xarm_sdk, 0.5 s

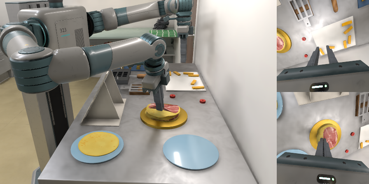R 617 -102 67, 0 30 -95, 0 95 30, 2. L 588 265 153, 5 1 -100, -21 98 0, 31. Camera 913 -831 478, -43 81 -41, 89 46 -2
right.set_servo_cartesian([616.5, -101.9, 67.2, 162.4, 0.0, 179.9])
right.set_gripper_position(11)
left.set_servo_cartesian([588.4, 265.1, 152.9, -179.8, 2.9, -167.7])
left.set_gripper_position(208)

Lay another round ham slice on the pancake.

right.set_servo_cartesian([616.6, -101.9, 65.9, 162.1, -0.1, 180.0])
right.set_gripper_position(25)
